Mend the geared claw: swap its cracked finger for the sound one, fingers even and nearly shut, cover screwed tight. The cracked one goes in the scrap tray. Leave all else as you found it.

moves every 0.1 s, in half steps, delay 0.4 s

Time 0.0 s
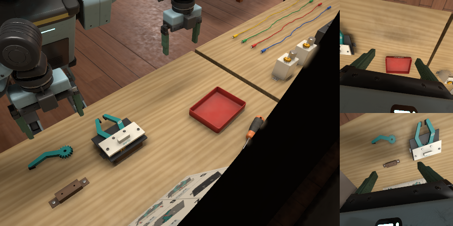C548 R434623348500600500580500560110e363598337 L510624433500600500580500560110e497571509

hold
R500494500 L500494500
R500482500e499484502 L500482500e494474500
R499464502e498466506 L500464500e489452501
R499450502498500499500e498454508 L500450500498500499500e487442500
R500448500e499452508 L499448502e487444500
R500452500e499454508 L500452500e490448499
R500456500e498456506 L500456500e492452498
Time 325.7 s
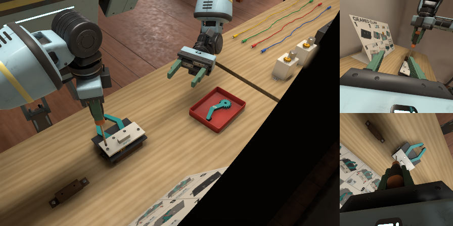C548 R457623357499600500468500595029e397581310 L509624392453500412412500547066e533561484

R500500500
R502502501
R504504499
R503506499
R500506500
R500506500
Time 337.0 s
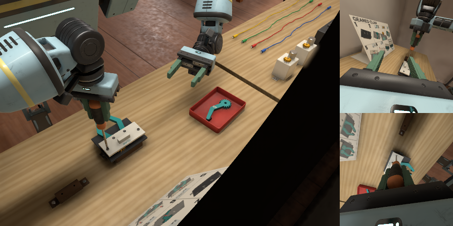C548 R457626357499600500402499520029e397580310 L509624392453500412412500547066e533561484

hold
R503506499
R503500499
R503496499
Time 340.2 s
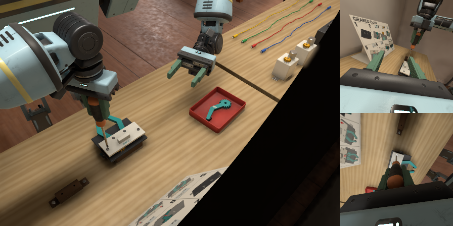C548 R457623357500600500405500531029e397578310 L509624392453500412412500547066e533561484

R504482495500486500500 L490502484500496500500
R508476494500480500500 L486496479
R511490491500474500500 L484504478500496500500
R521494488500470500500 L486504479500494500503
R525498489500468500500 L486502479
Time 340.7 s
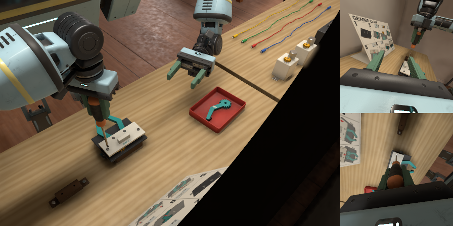C548 R458623357499600500404499529029e398580310 L509625391453500412412500547066e533562484

R525500489500466500500 L486500477500496500495
R525500489500466500500 L485502476500496500500
R521498488501466498500 L485504476500496500500
R521500488501468498500 L486504477500496500500
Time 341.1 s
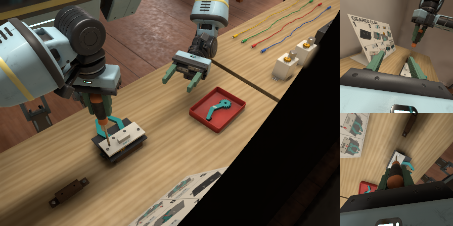C548 R460620355499600500400499509029e399578311 L505625386456500410410500544069e534565484

R522500490500468500500 L486504479500494500500
R521500492498466499500 L484502478
R521500492498466499500 L484502478500496500503
R525500489500466500500 L486502477500496500500
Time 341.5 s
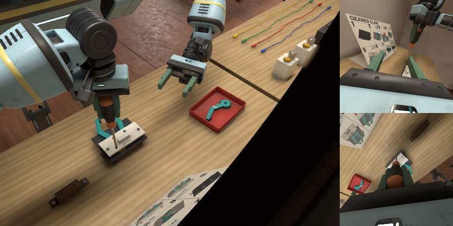C548 R466619352499600500401499484029e401578312 L502625381458500409409500542064e535569483

R526500491500468500500 L486502479500496500497
R527500496500468500500 L486502479500496500500
R525502502500466500500 L486504479502496501500
R522502505501466498500 L486504477501496498500
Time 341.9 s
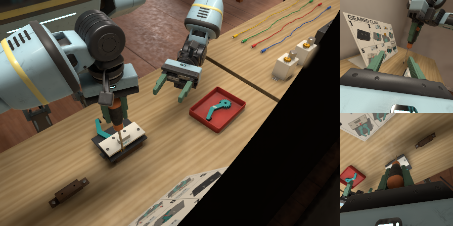C548 R470619351500600500407500463029e404579314 L499625376461500408408500539064e537572480

R522504505501468498500 L486502477501494498500
R525504506500468500500 L486500479500494500500
R525504506500466500500 L488500479500496500503
R524502510498466499500 L490502484500498500500
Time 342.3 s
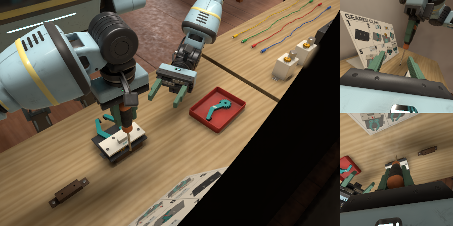C548 R476620349499600500421499438029e407579317 L496626371464500407407500536062e538574474

R524502510498468499500 L493502489500498500500
R525502508500466500500 L496500494500498500496
R522502505501468498500
R518502502501474498500
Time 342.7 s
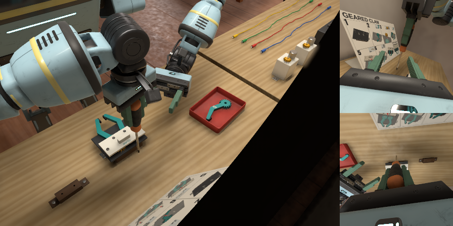C548 R481621351500600500439500421029e411579320 L493626366467500405405501533063e539575468

R516504503500482500500
R510502503500490500500
R502500501
hold
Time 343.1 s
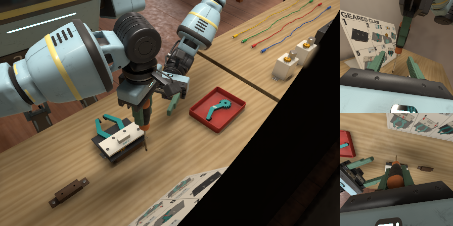C548 R486621352500600500460500408029e415579324 L492627364469500405405500531061e540575466

hold
L496502492500500500503
L494502486500500500494
L492502479
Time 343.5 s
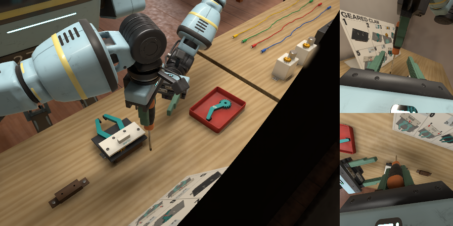C548 R488622353500600500469500405029e417579325 L492627365469500405405500531061e540575466

L490502472500500500488
L490502467
L490502467500500500496
L489500469
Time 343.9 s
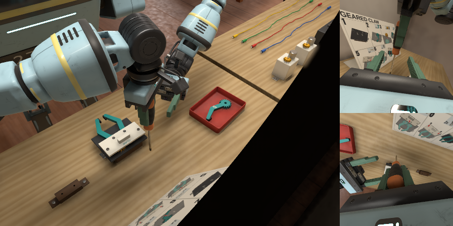C548 R488622353500600500468500405029e417579325 L491627363469501405405500531064e540575464

L487502469
L490500472
L494498479
hold
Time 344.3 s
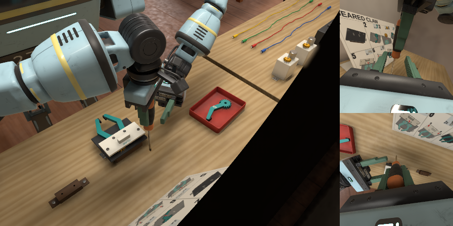C548 R488622353500600500468500405029e417579325 L489627356468500405405500532048e540575455

L501500498500500500503
hold
L500500500500500500460
L500500500500500500460
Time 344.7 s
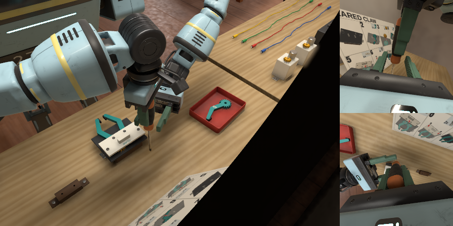C548 R488622353500600500468500405029e417579325 L487627351468500405405500532048e539575448

L500500500500500500460
L500500500500500500469
hold
hold
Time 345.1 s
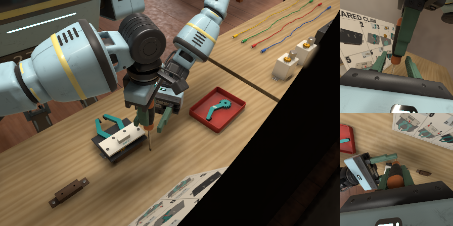C548 R488622353500600500468500405029e417579325 L487627350468500405405500532051e539575448

hold
hold
hold
hold
R502500501500500500526
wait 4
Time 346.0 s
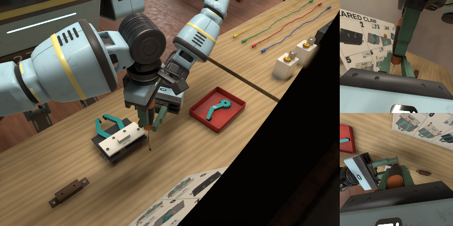C548 R488622353500600500468500405029e417579325 L487627350469500405405500531026e539575448

hold
R500494500
R500484500
R499472502500500500505
R497460503
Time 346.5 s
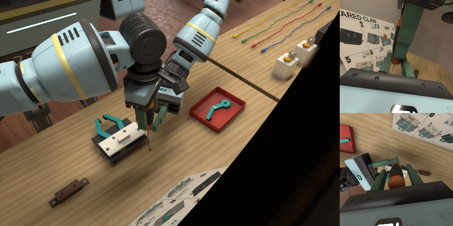C548 R488622353500600500468500405055e417579325 L487627350468500405405500532026e539575448

R497454503e500466506
R500454500e498454508 Le499502502
R501452498
R498456499e499462508
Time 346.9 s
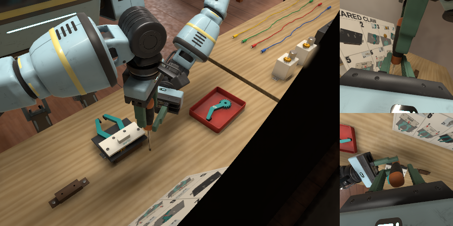C548 R488617353500600500468500405060e417577326 L487627350468500405405500532026e539575448

R499454502
R499464502
R500480500
hold
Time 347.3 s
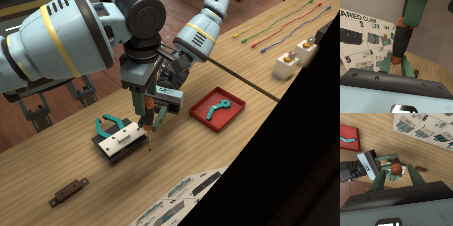C548 R488609353500600500468500405060e417569327 L487627350468501405405500532026e539576448

hold
hold
R489500494500500500503 L510500503503494505500e504510514
R476500488500500500508e481498481 L521502507505488510500
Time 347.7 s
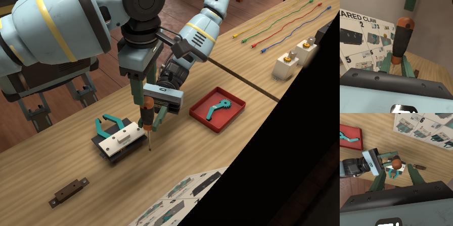C548 R488601353500600500468500405060e416564329 L487627350468500405405500532026e539575448

R464498482e465482472 L531502508506482514500e504510527
R457490478498500499505e457470469 L540494507507478519500
R455498475500500500500 L542502507510474522500
R454506475501500503505 L543512510512474523500
R454502475 L545504510510474520500
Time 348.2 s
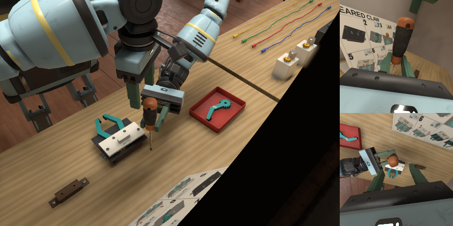C548 R486602352500600500468500405068e415565326 L489628351471501404404497529026e540578451

R449502475500500500505 L544504512510474520500
R449502475 L541506511510474520500
R452500474500500500505 L543506510510474522500
R451498476 L543504512510474522500
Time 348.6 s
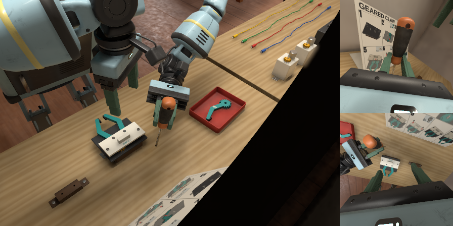C548 R477601347500600499468499405078e405561319 L497628352487504401402482512026e540577456

R449498475502500501505 L543504512510474520500
R449498475 L543506512510474520500
R452500474499500502505 L541506509510476522500
R454500475 L541504511510476522500
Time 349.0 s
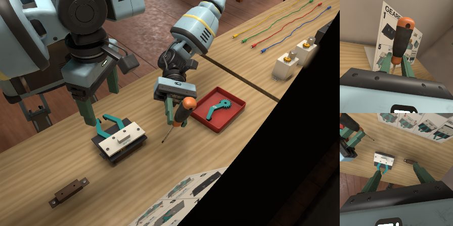C548 R467601342500600499469499405088e395562312 L506629355505511401406467491026e540577459

R454500475500500500505e450498484 L542504513510474520500
R451500476 L542506513510474520500
R451502476500500500505 L540506513510474520500
R451504476 L540506513510474522500
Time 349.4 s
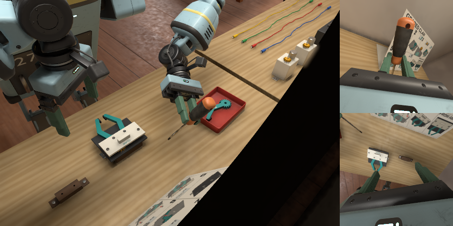C548 R455601336500600500469500405098e385563307 L517631358523522405418452469026e540575462

R455502477 L541508511510474522500
R464502480e460498493 L543508512510474520500
R475502486 L542510513510474520500e498482499
R488500492e483492501 L541508515510474520500
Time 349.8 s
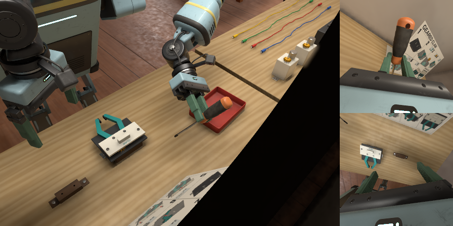C548 R444601330501600499469500405108e374564303 L526632361536534413434444451026e539571464

L539512517512474523500
L537500514510474522500
L536502514510474520500
L536508514512474521500
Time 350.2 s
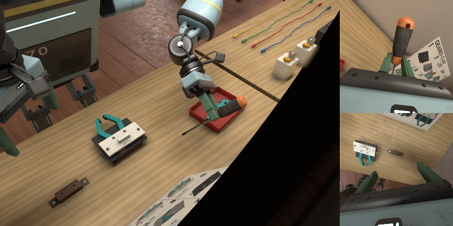C548 R436601326501600499469500405108e365564302 L535633363545546424454439436026e538567464

L537508514510474520500
L539508517510476522500
L537508516510476522500
L531512514510474522500
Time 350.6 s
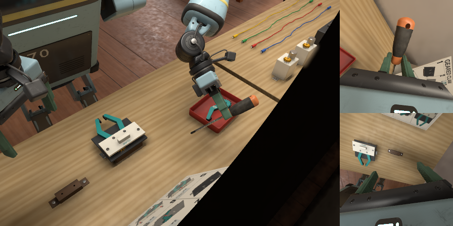C548 R436601326500600499469500405108e364564302 L542635366550558435475438425026e538564464

L527520515512474521500
L523526514512474521500
L522528511510474520500
L520528509510474520500
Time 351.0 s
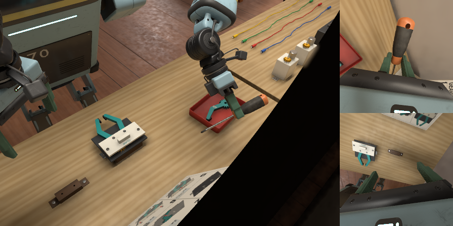C548 R436601326500600499469500405108e364564302 L550637369550571450500442418026e536560463

L518528508510474522500
L518526510510476522500
L519524512510476520500
L519524512510474520500
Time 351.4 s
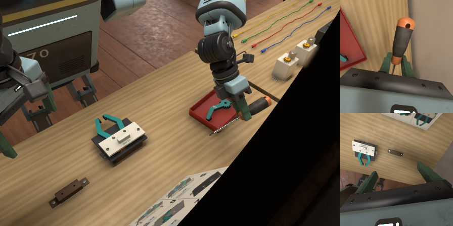C548 R436601326500600499469500405108e364564302 L556642373545583467527452417026e536558457

L519526512510474522500
L519528512510474522500
L519528512510476520500
L518526510510476520500
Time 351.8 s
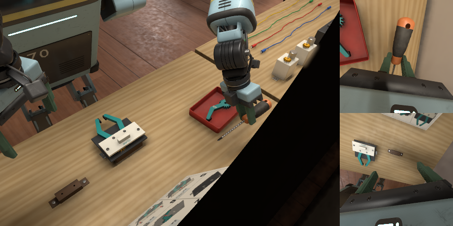C548 R436601326500600499469500405108e364564302 L560647375537591480547463420026e536559452

L520526511510474520500
L518524510510474520500
L514522509508476520500
L508526507506484514500
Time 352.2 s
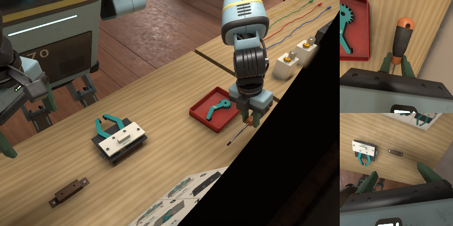C548 R436601326500600499469500405108e364564302 L564654377523597495568480430026e537563446

L503530503504492508500
L500532500
L500530500
L500526500
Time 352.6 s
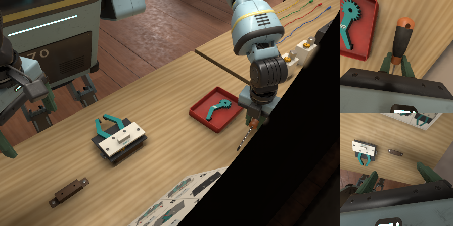C548 R436601326500600499469500405108e364564302 L568659379510599504581494442026e537570441

L500518500
L500510500
hold
hold
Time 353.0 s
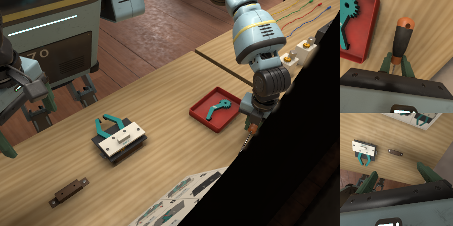C548 R436601326500600499469500405108e364564302 L568665380504600507584500446026e537574438

L502502501
L503508499
L503512499
L503514499
L502514501
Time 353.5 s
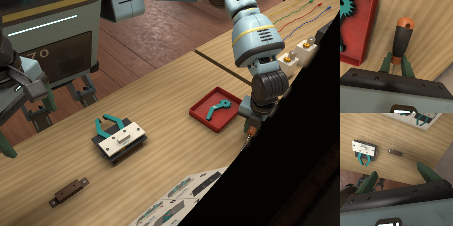C548 R436601326500600499469500405108e364564302 L568669380504600507584500446026e537576437

L500512500
L500508500
L500504500
L500504500
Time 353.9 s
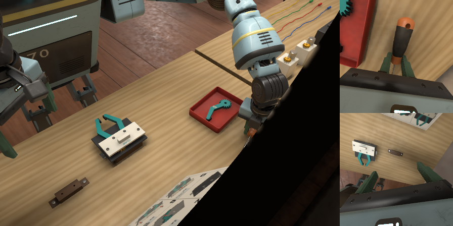C548 R436601326500600499469500405108e364564302 L569671380504600507584500446026e537577436

L501504498
hold
hold
L500502500500500500523
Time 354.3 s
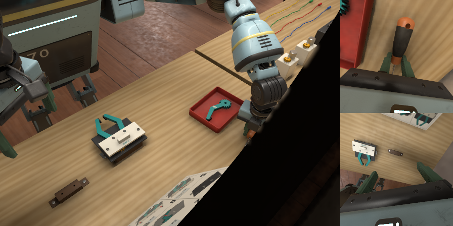C548 R436601326500600499469500405108e364564302 L569673380504600507584500446026e537578435

hold
hold
hold
L500498500
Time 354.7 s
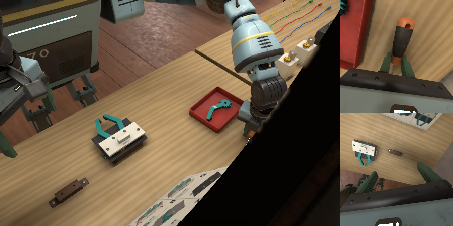C548 R436601326500600499469500405108e364564302 L569673380504600507584500446026e537579435

L500490500
L499480497
L497468497
L497460497500500500505
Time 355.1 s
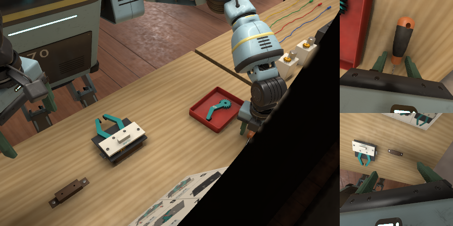C548 R436601326500600500469500405108e364564302 L569674380504600507584500446049e537579435

L497454501500498500500
L493450508499496502513
L481444519497490501500
L467438529497484501510
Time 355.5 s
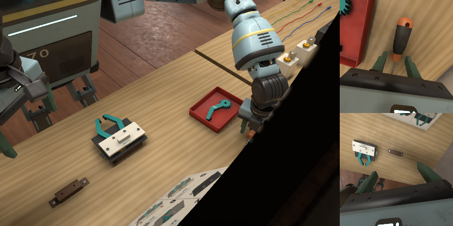C548 R436601326500600500469500405108e364564302 L569670379504600507584500446049e537577436

L458434539497482501500
L456432540497480501510
L457432541497480501500
L460432540497480503510
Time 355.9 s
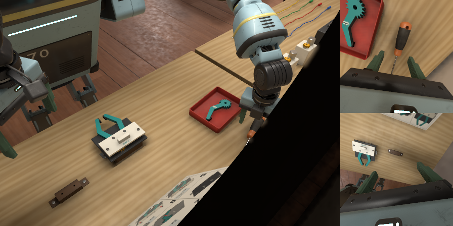C548 R436601326500600500469500405108e364564302 L567659381504600506586500450065e537570441

L462436540497480503500
L462436540497480503510
L458434539497480501500
L456436538497480501505
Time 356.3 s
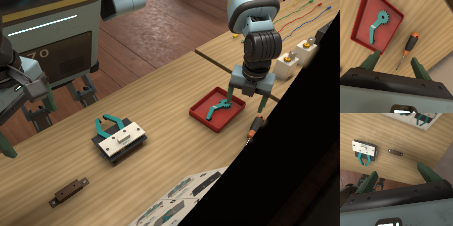C548 R436601326500600500469500405108e364564302 L558644389503600504593499462085e537560456

L463450530499484502500
L475464519499490502500
L489480509499494502500
L497494503
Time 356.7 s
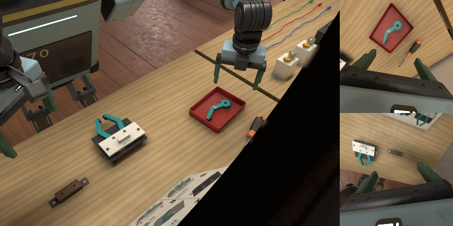C548 R436601326500600500469500405108e364564302 L550632397501600501597499475105e534556471

hold
hold
hold
hold
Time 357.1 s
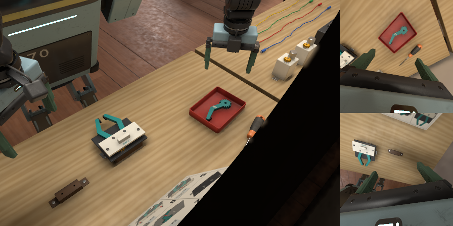C548 R436601326500600500469500405108e364564302 L543622402501600499599499485110e532556478

hold
hold
hold
hold
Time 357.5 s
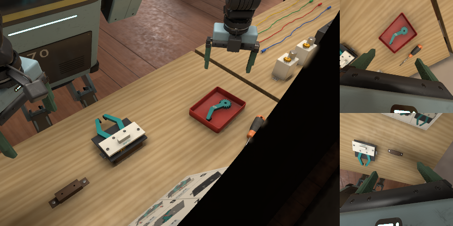C548 R436601326500600500469500405108e364564302 L543622403500600500599500485110e532556478

hold
hold
hold
hold
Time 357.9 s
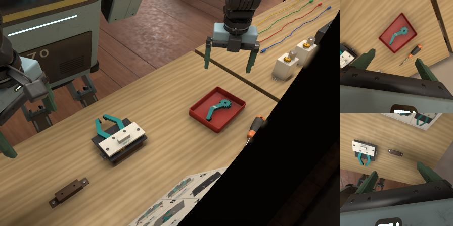C548 R436601326500600499469500405108e364564302 L543622402500600500599500485110e532556478

done
